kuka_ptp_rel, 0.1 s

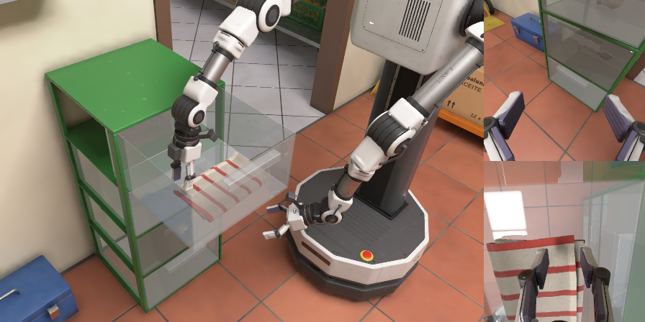R joints 90 -4 44 0 -37 4, 730 -206 730, 16 1 -99, 0 -100 -1, 41. L joints 46 -15 36 -42 48 -1, 508 -74 498, 55 -70 -45, -79 -61 0, 96. Torso joints 657. Camera 1257 534 1580, -54 -53 -65, -72 69 4

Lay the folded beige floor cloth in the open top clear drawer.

R: PTP_REL {A1 -2.19, A2 0.20, A3 -3.27, A4 -0.42, A5 -1.10, A6 -0.19}
L: PTP_REL {A1 -0.07, A2 0.00, A3 -0.16, A4 -0.07, A5 -0.09, A6 0.08}
